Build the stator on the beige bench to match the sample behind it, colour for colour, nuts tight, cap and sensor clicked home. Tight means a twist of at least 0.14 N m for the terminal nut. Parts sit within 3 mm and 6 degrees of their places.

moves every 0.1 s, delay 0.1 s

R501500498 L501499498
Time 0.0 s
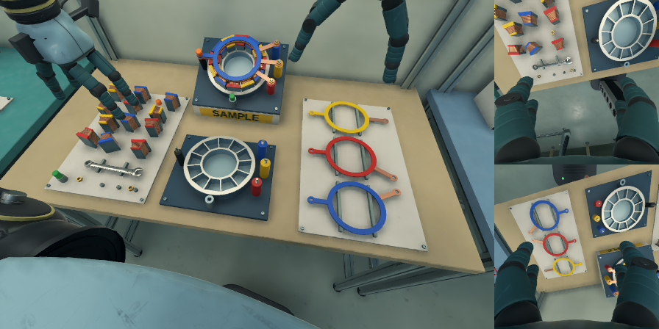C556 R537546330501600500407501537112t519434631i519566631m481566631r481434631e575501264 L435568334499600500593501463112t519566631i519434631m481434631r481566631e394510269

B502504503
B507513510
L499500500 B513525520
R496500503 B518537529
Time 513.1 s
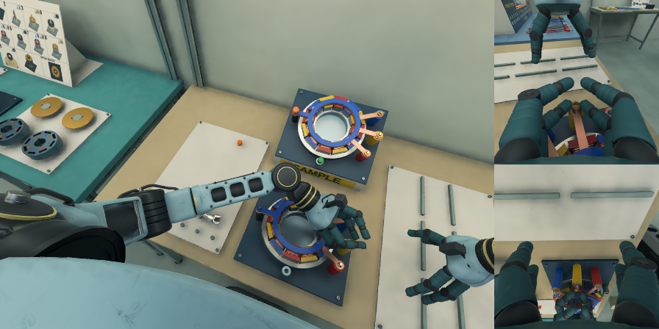C556 R598635276476597511462501408112t519434632i519566631m481566631r481434631e626552201 L567634289577535446443500418008t519513630i519489629m481486630r481512630e451608294

hold
L498501500
hold
L499502500
hold
L499501499
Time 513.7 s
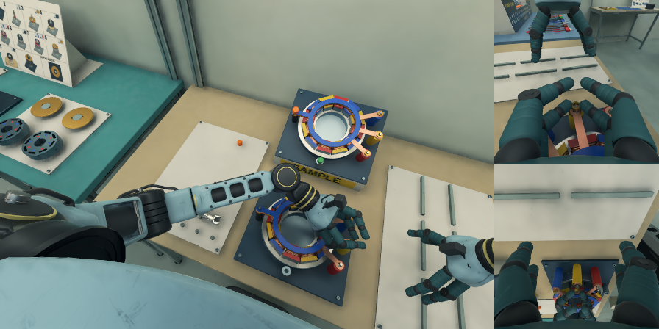C556 R598635276476597511462501408112t519434632i519566631m481566631r481434631e626552201 L567634289577535446443500418008t519513630i519489629m481486630r481512630e451608294

L498501499
L498502499
L498502500
L499502500
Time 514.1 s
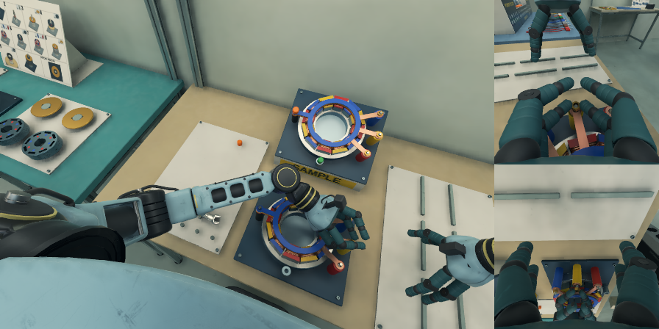C556 R598635276476597511462501408112t519434632i519566631m481566631r481434631e626552201 L567635289577535446443500418008t519513630i519489629m481486630r481512630e451609294

Lt500499500i500501500m500503499
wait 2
Lt500501500i500499500m500502499r500498499
Lt500505501i500495501m500498500r500503500
Lt500509501i500490502m500493501r500508501
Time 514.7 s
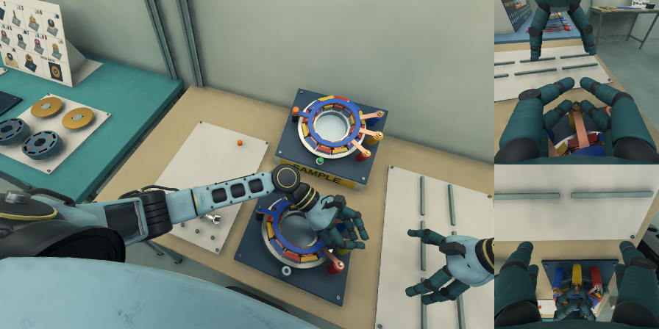C556 R598635276476597511462501408112t519434632i519566631m481566631r481434631e626552201 L567635289577535446443500418007t519512630i519489629m481486630r481513630e452609294

Lt500509501i500490501m500492501r500509501
Li500492501m500493501
hold
L498500499
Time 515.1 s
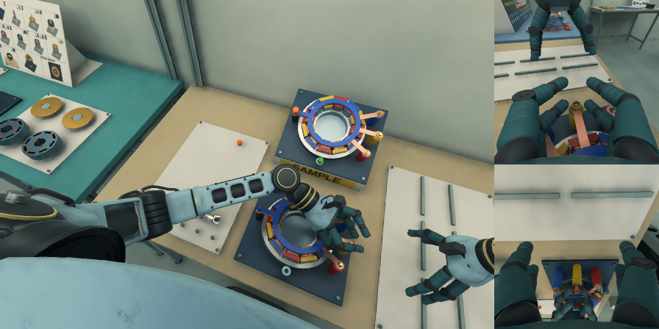C556 R598635276476597511462501408112t519434632i519566631m481566631r481434631e626552201 L567635289577535446443500418026t519522631i519479631m481479631r481521631e451609294

hold
hold
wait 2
L499499499e499493513
Le496485524
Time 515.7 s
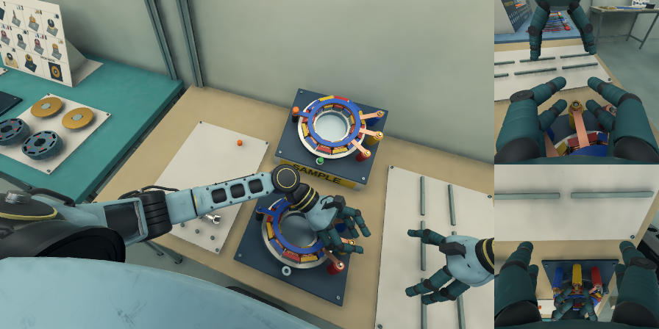C556 R598635276476597511462501408112t519434632i519566631m481566631r481434631e626552201 L567635289577535446443500418028t519522631i519478631m481478631r481522631e451608294

Le496479532
Le497476533
Le498479527
L498499500501499501500
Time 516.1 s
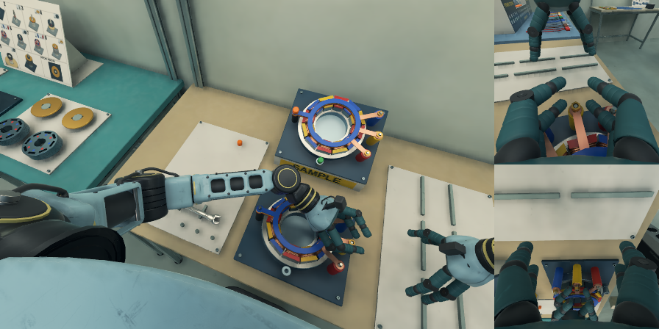C556 R598635276476597511462501408112t519434632i519566631m481566631r481434631e626552201 L567635289577535446443500418028t519522631i519478631m481478631r481522631e450602304

L498499500502498503500
L499498499504496505500
L500497499505494507500
L500497499505492509500
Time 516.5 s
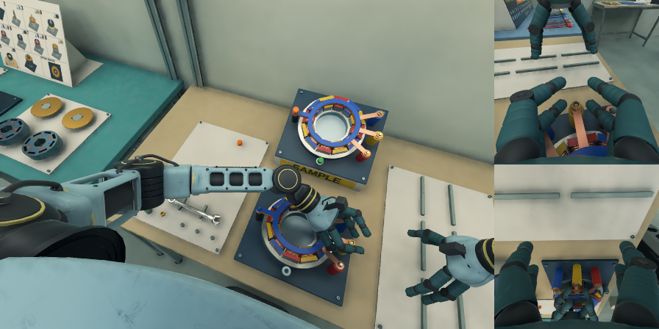C556 R598635276476597511462501408112t519434632i519566631m481566631r481434631e626552201 L567635289577540451446500416028t519522631i519478631m481478631r481522631e449598308

L501496498506491510500
L501496498506490511500
L501496498506490511500
L501497498506489511500
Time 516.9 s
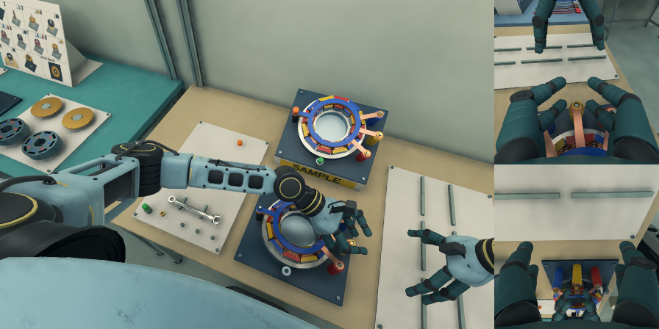C556 R598635276476597511462501408112t519434632i519566631m481566631r481434631e626552201 L568635289576552461455500411028t519522631i519478631m481478631r481522631e449592313

L501498498505489512500
L501498498505488512500
L502497499505488513500
L502498499505487513500
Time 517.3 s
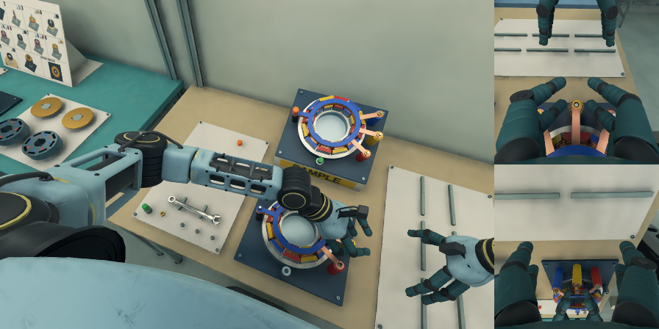C556 R598635276476597511462501408112t519434632i519566631m481566631r481434631e626552201 L568635289573563473465500406028t519522631i519478631m481478631r481522631e452590315

L502498499505486515500
L502499499505485515500
L503499499504484517500
L503500499503483517500
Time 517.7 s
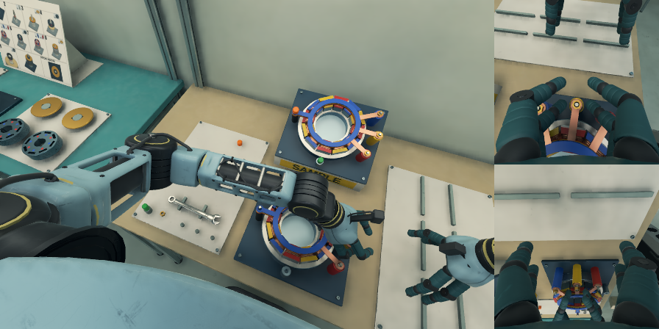C556 R598635276476597511462501408112t519434632i519566631m481566631r481434631e626552201 L569635289564575487480500402028t519522631i519478631m481478631r481522631e458591314

L503500500503482518500e534495496
L502500500502482519500
L502500501501482519500
L502501501500483519500
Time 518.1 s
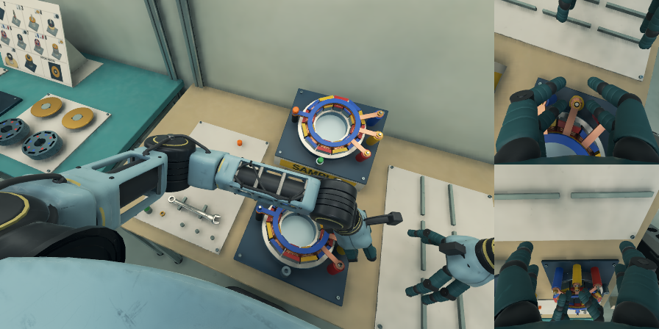C556 R598635276476597511462501408112t519434632i519566631m481566631r481434631e626552201 L569636290549587499499500400028t519522631i519478631m481478631r481522631e468589313

L502500501500483518500
L502501501499484517500
L502501501499484516500
L501501501498485515500
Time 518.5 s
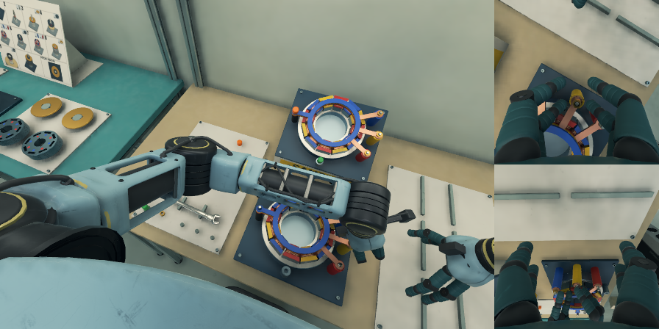C556 R598635276476597511462501408112t519434632i519566631m481566631r481434631e626552201 L570637291531595505517500401028t519522631i519478631m481478631r481522631e478587309

L500501501498486513500
L500501501497488511500
L500501501497489510500
L500502501497490509500
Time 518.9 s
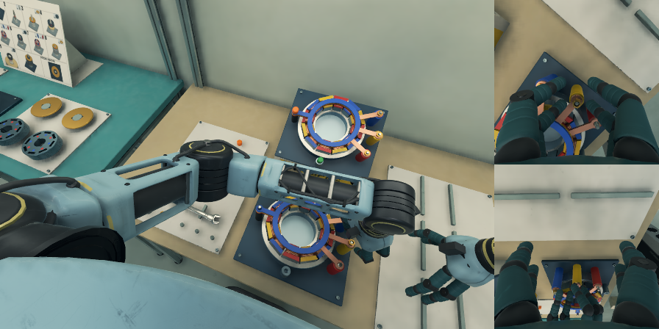C556 R598635276476597511462501408112t519434632i519566631m481566631r481434631e626552201 L570638291518598506530500405028t519522631i519478631m481478631r481522631e485586306

L499503501498491507500
L498503500498493506500
L498503500499494505500
L498502500499495504500
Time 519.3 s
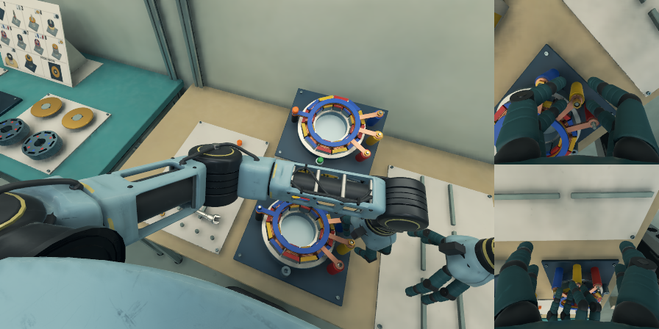C556 R598635276476597511462501408112t519434632i519566631m481566631r481434631e626552201 L570639291510599504538500408028t519522631i519478631m481478631r481522631e488585303

L499502500
L499501500499498501500
hold
L499500500500499500500
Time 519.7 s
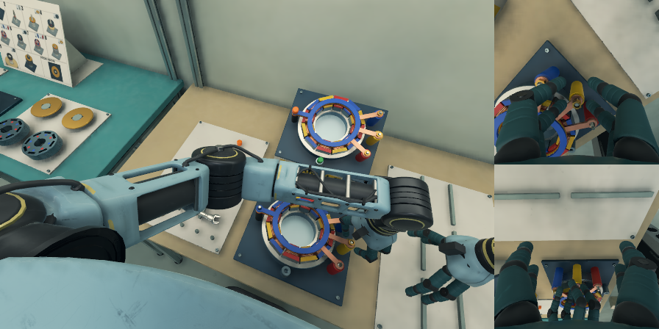C556 R598635276476597511462501408112t519434632i519566631m481566631r481434631e626552201 L570639292507600504541501409028t519522631i519478631m481478631r481522631e489585303

hold
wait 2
Lt500495500i500505500m500505500r500495500
hold
Lt500495500i500505500m500505500
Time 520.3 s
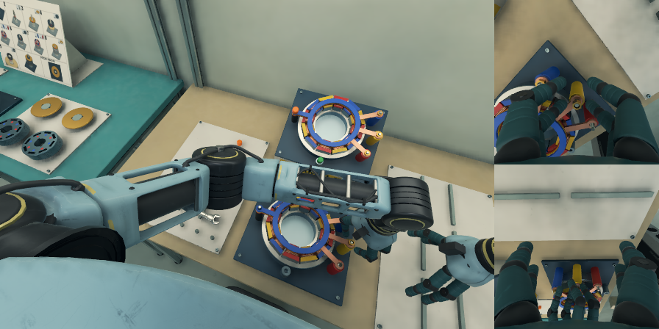C556 R598635276476597511462501408112t519434632i519566631m481566631r481434631e626552201 L570640292507600504542501409022t519519631i519481631m481481631r481519631e490585302

Lt500495500i500505500m500505500r500495500
Lt500495500i500505500m500505500r500495500
Lt500498499i500503499m500504499r500497499
Lt500499500i500501500m500502500r500499500
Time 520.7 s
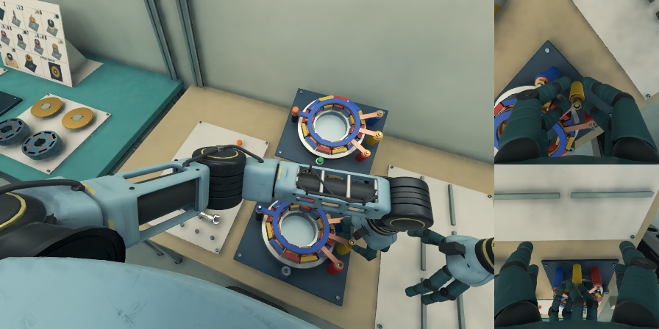C556 R598635276476597511462501408112t519434632i519566631m481566631r481434631e626552201 L570640292507600504542501409011t519514631i519486631m481486631r481515631e490585303

Lt500498499i500503499m500503499r500497499
Lt500496499i500506498m500506498r500493498
Lt500496499
hold
Lt500502501i500497501m500500501r500499500
Li500496502
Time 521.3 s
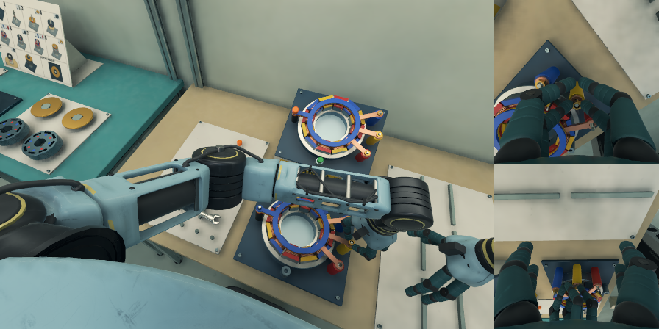C556 R598635276476597511462501408112t519434632i519566631m481566631r481434631e626552201 L570640292507600504542501409004t519511630i519490629m481487631r481514631e490585303

hold
Lr500498500
L498499499500502500500
L499499499500506500500m500501499
L499499498500512500500
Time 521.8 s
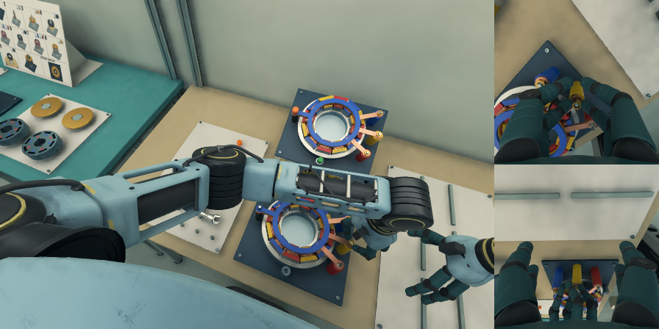C556 R598635276476597511462501408112t519434632i519566631m481566631r481434631e626552201 L570639292507600504540501408009t519512631i519488631m481487632r481514631e490585303

L500500497500518500500r500497500
L500500496500523500500e502493503
L500500496500525500500m500502499
L499500496500527500500r500497499
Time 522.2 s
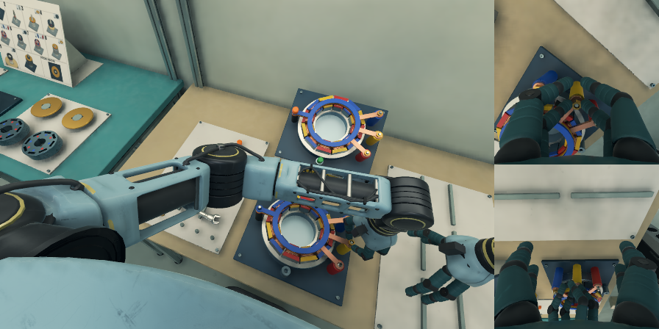C556 R598635276476597511462501408112t519434632i519566631m481566631r481434631e626552202 L570640291507600503520501402009t519512631i519488631m481486631r481514632e490583303

L499500496500527500500
L498500496500527500500r500496498
L498500495500527500500
L498500495499528500500
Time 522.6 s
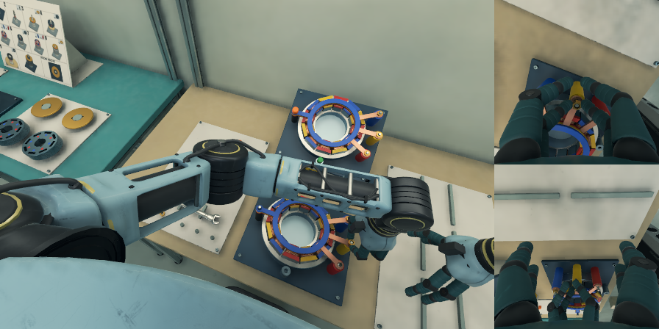C556 R598635276476597511462501408112t519434632i519566631m481566631r481434631e626552202 L570640290508600501494501400009t519512631i519488631m481487631r481514632e490582304

L497499495499528500500
L497499495499527500500r500496498
L497499496500527499500m500503499
L497499496500527499500r500496498
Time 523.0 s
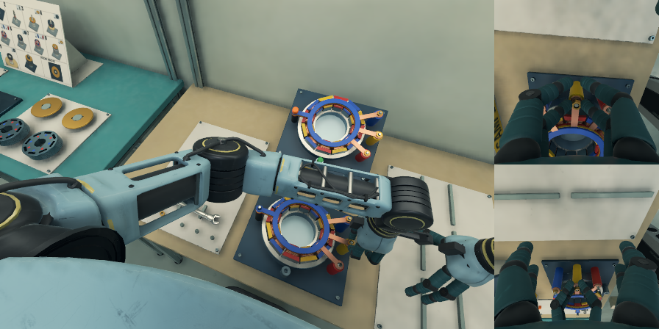C556 R598635276476597511462501408112t519434632i519566631m481566631r481434631e626552202 L570640288507600497462500408009t519512631i519488631m481486631r481513631e490581305

L496499496500527500500
L496499496500527500500r500495498e503493503
L496499496500528500500m500504499
L496499496500528500500
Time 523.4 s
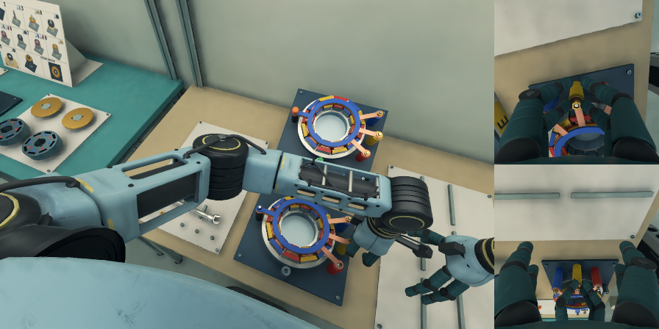C556 R598635276476597511462501408112t519434632i519566631m481566631r481434631e626552202 L569640287507600496440501420009t519512631i519488631m481487631r481513631e490581305

L496499497500527500500m500504500r500495499
L496499497500527500500
L496498497500527500500
L495498497500527500500m500504499
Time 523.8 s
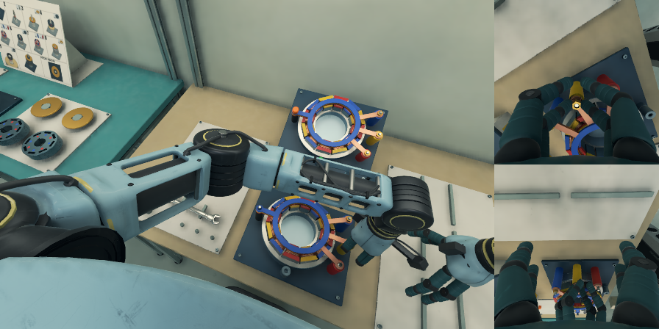C556 R598635276476597511462501408112t519434632i519566631m481566631r481434631e626552201 L569639286505600494417501445009t519512631i519488631m481487632r481513631e491579306

L495498497500527500500
L495498498500527500500r500494498
L495499498500528500500m500504498
L495499498500528500500
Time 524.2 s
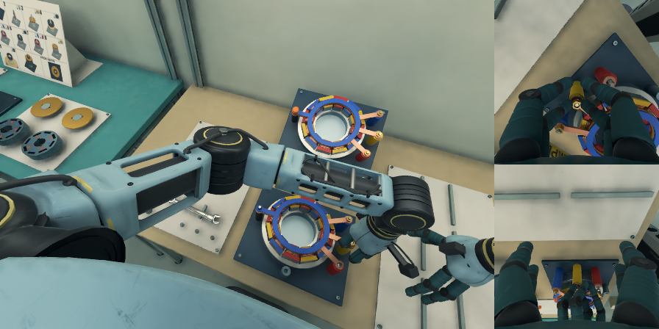C556 R598635276476597511462501408112t519434632i519566631m481566631r481434631e626552201 L567639285503600493404501471009t519512631i519488631m481487632r481513632e491578307

L495499499500528500500
L495499499500527500500m500504498
L494499500500527500500r500493497
L494499500500527500500e503493502
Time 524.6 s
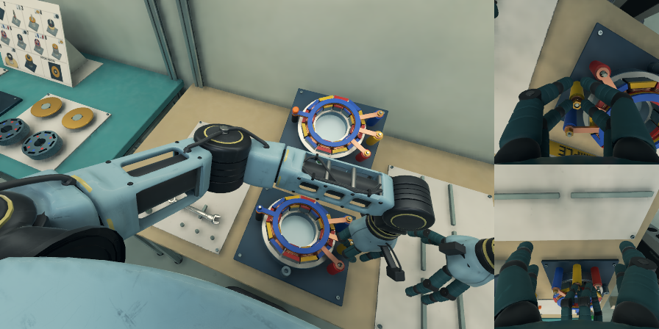C556 R598635276476597511462501408112t519434632i519566631m481566631r481434631e626552201 L566639284501600492400501501009t519512631i519488631m481487631r481513632e491577307

L494499501500527500500
L494499501500527500500
L494499501500527500500m500505498r500493497
L494499501500528500500
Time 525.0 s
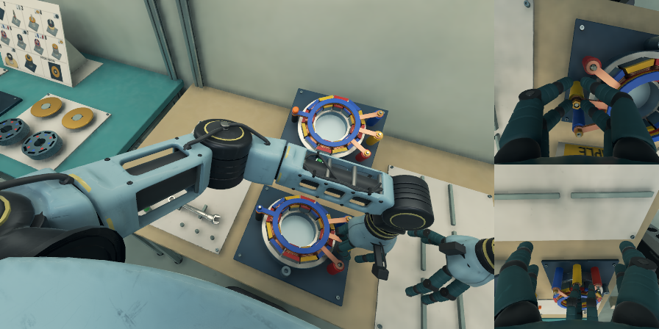C556 R598635276476597511462501408112t519434632i519566631m481566631r481434631e626552201 L564639285498600492404501530009t519512631i519488631m481487631r481513631e491575308

L495499501500528500500
L495499502500527500500
L495499502501527500500
L496499502501527500500
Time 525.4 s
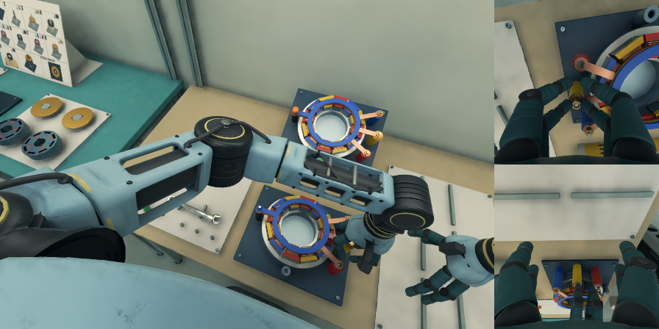C556 R598635276476597511462501408112t519434632i519566631m481566631r481434631e626552201 L563639285496600492415501553009t519512631i519488631m481487631r481513631e491574308

L496499502501527500500
L496499502500527500500
L496499502500527500500m500506497
L496499503500527500500
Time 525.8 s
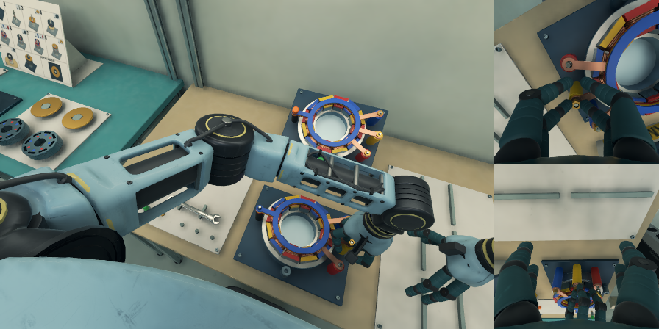C556 R598635276476597511462501408112t519434632i519566631m481566631r481434631e626552201 L562639286494600494437501578009t519512631i519488631m481487631r481513631e492573308

L496499503500528500500e503493501
L497500503500528500500
L497500503500527500500m500507498
L497500503500527500500
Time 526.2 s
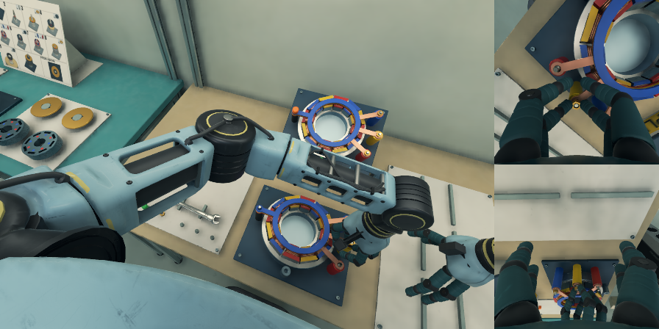C556 R598635276476597511462501408112t519434632i519566631m481566631r481434631e626552201 L561639287493600496463501593009t519512631i519488631m481487631r481512631e492571309

L497500503500527500500
L498500504500527500500
L499500504500527500500
L499499504500527500500
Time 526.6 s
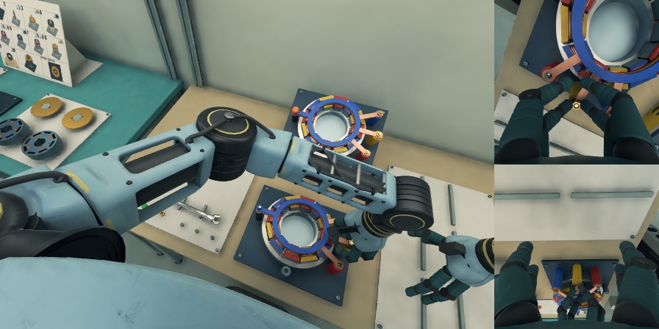C556 R598635276476597511462501408112t519434632i519566631m481566631r481434631e626552201 L561640289492600498491501600009t519512631i519488631m481487631r481512631e493570309

L499499504500528499500
L499499504500528499500m500507498r500494498
L499499504500527500500
L500499504501527500500
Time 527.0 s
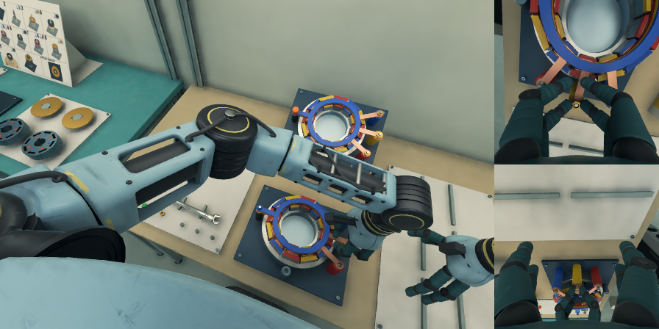C556 R598635276476597511462501408112t519434632i519566631m481566631r481434631e626552201 L561639290492600501521501598009t519512631i519488631m481487631r481512631e493569309

L500499503501527500500m500508498e503493500
L500499503500527500500
L500499503500527500500
L500499503500527500500
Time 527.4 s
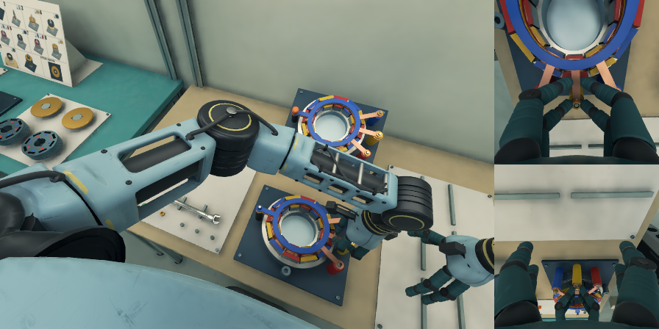C556 R598635276476597511462501408112t519434632i519566631m481566631r481434631e626552201 L561639291492600503549501587009t519512631i519488631m481487632r481513631e493567309

L501499503500527500500
L501499503500527500500
L501499503500527499500r500493498
L502499502500527499500
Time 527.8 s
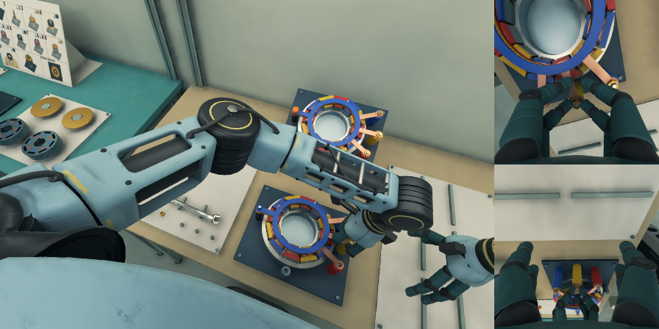C556 R598635276476597511462501408112t519434632i519566631m481566631r481434631e626552201 L562639292493600505569501572009t519512631i519488631m481487632r481513631e494567309

L502499502500527499500
L502498502500528500500m500508497
L502498502500528500500
L502498502500527500500
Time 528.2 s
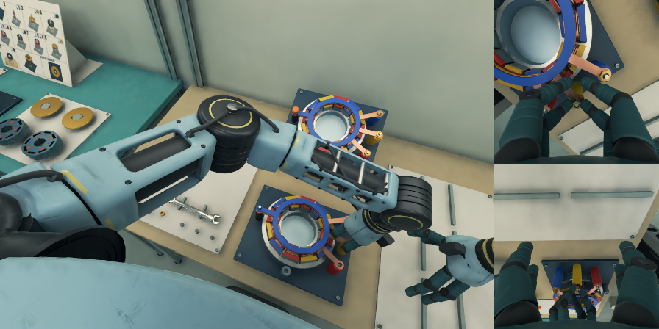C556 R598635276476597511462501408112t519434632i519566631m481566631r481434631e626552201 L563639293495600507589501545009t519512631i519488631m481487632r481513632e494566310

L502498501500527500500e502494500
L503499501500527499500m500508496
L503499500500527499500
L503499500500526499500
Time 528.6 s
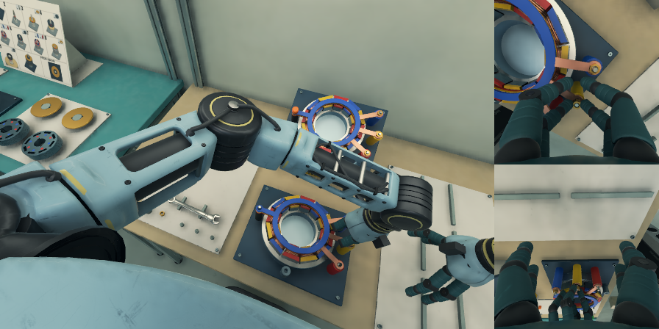C556 R598635276476597511462501408112t519434632i519566631m481566631r481434631e626552201 L564639294498600507598501517009t519512631i519488631m481488631r481513632e494564310

L502499500500522500500
L501499500500516500500r500492497
hold
hold
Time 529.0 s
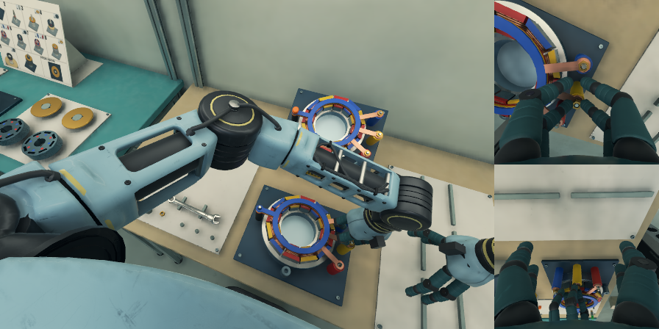C556 R598635276476597511462501408112t519434632i519566631m481566631r481434631e626552201 L565639294499600508600501497009t519512631i519488631m481487631r481513632e494564310

L499499500
Lr500492496
hold
hold
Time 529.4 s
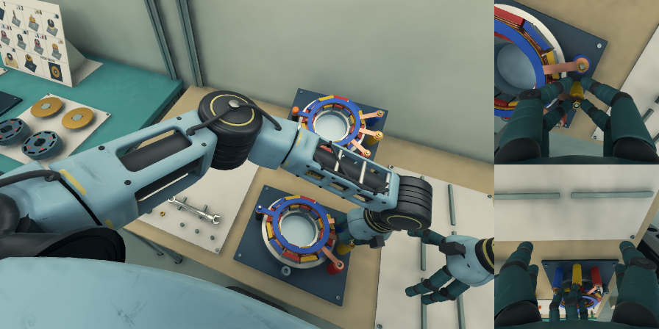C556 R598635276476597511462501408112t519434632i519566631m481566631r481434631e626552201 L565639294499600508600501496009t519512631i519488631m481487631r481513631e494564310

L498498500500497500500t500509500i500491500m500499497r500502497
L498497500500495500500m500497497r500503497
Lm500496498r500504498
L498498499500497500500m500496499r500505500
Lm500495502r500506502
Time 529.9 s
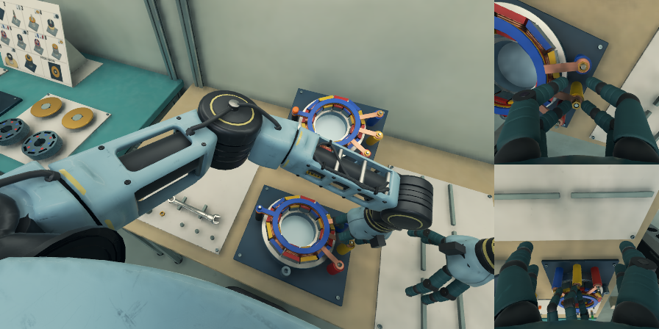C556 R598635276476597511462501408112t519434632i519566631m481566631r481434631e626552201 L565639294499600508600501500025t519521631i519480631m481484629r481515628e494564310

Lm500495502
Lr500503502
Lm500498501
L498499499500499499500
L498498499500496499500
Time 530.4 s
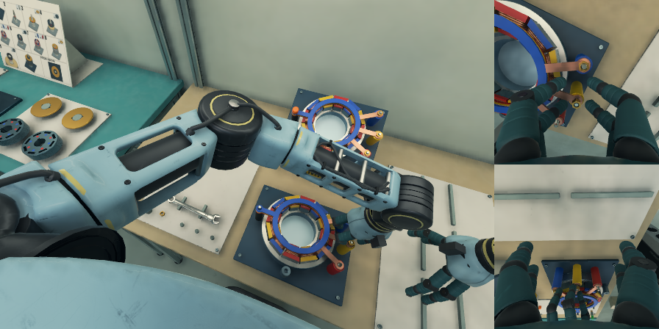C556 R598635276476597511462501408112t519434632i519566631m481566631r481434631e626552201 L565639294499600508600501501027t519521631i519479631m481479631r481521631e494564310

L497496500500491500500
L496495500500482500500
L495495499500473500500
L494497498500462500500
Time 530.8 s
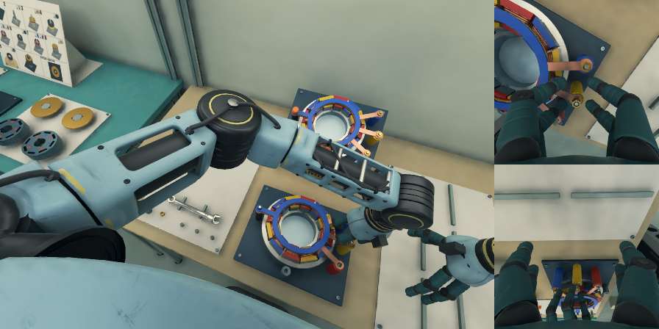C556 R598635276476597511462501408112t519434632i519566631m481566631r481434631e626552201 L565638294498600508600501509027t519521631i519479631m481479631r481521631e494564310

L492498497500453500500e501502498
L491499495500444500500e501503498
L491499493500437500500e501504498
L492500492500433500500
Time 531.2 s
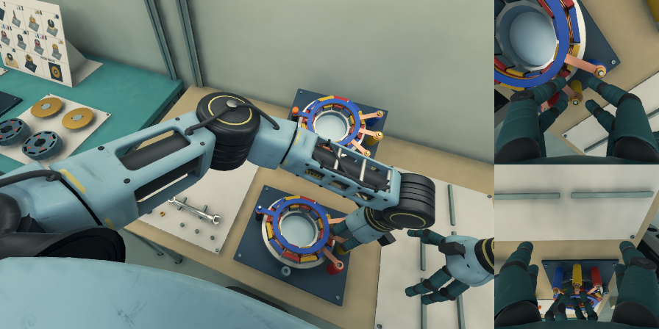C556 R598635276476597511462501408112t519434632i519566631m481566631r481434631e626553202 L563638293495600506581501559027t519521631i519479631m481479631r481521631e493565310

L493500490500430500500
L495500489500430501500
L496499489500429501500
L498500489500429501500e500509497
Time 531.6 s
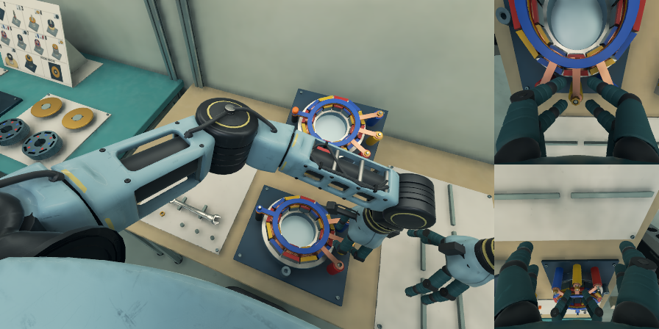C556 R598635276476597511462501408112t519434632i519566631m481566631r481434631e626552201 L561638290492600501519501598027t519521631i519479631m481479631r481521631e493569309

L500499489500429500500
L502500489500430500500
L504499490500430500500
L506499492500430500500
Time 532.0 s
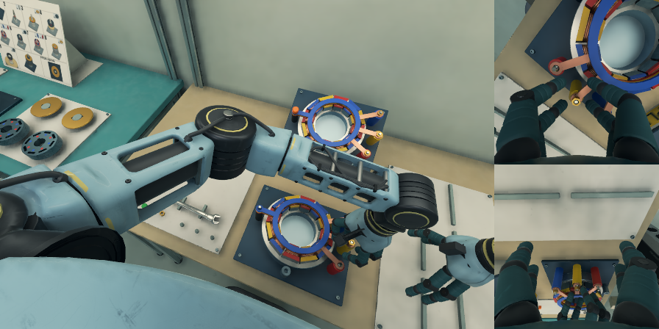C556 R598635276476597511462501408112t519434632i519566631m481566631r481434631e626552201 L562637287494600495446500584027t519521631i519479631m481479631r481521631e492571309

L507500494500429500500e498509497
L508500496500429500500e498508497
L508500497500429499500e498508497
L509499499500429499500e498509497
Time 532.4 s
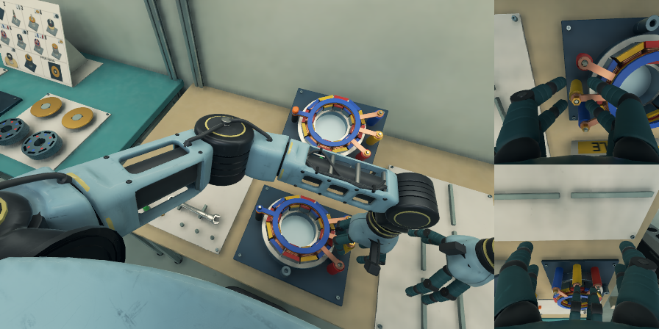C556 R598635276476597511462501408112t519434632i519566631m481566631r481434631e626552201 L565637285498600492403500524027t519521631i519479631m481479631r481521631e492574308

L509500501500429499500e498509496
L508500503500430500500e499509496
L507500504500430500500
L506499506500430500500
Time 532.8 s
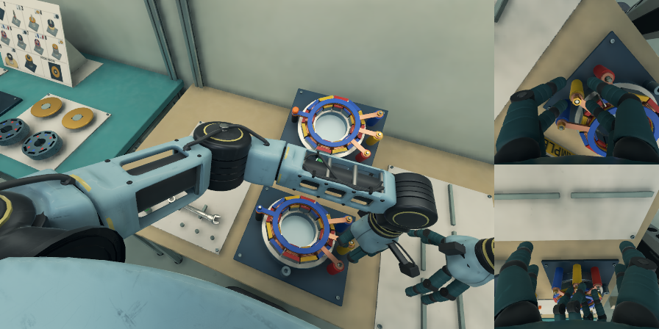C556 R598635276476597511462501408112t519434632i519566631m481566631r481434631e626552201 L568638286504600493409500459027t519521631i519479631m481479631r481521631e491576307

L504498508500429499500
L502499509501429499500
L501499510501430499500e499508495
L500501509501434500500e500508494
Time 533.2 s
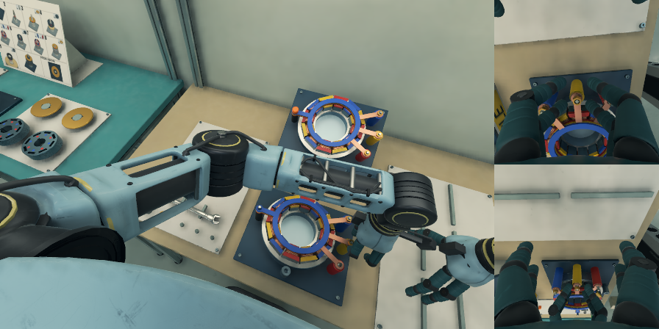C556 R598635276476597511462501408112t519434632i519566631m481566631r481434631e626552201 L570637288507600497462500407027t519521631i519479631m481479631r481521631e490580306

L499502508500439500500e501507494
L498503506500447500500
L497503505500456499500
L497503504501467499500
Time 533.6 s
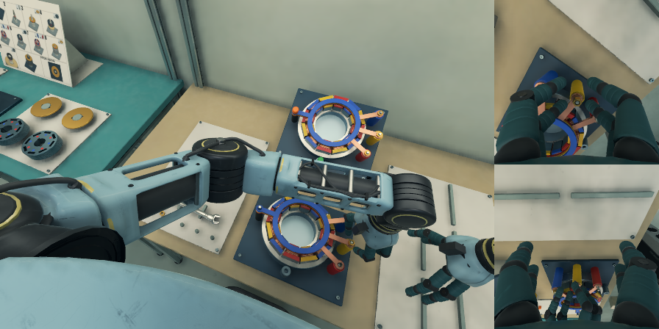C556 R598635276476597511462501408112t519434632i519566631m481566631r481434631e626552201 L570638291507600503535500406027t519521631i519479631m481479631r481521631e490583304

L497503503501477500500
L497502501501486500500
L498501500
hold
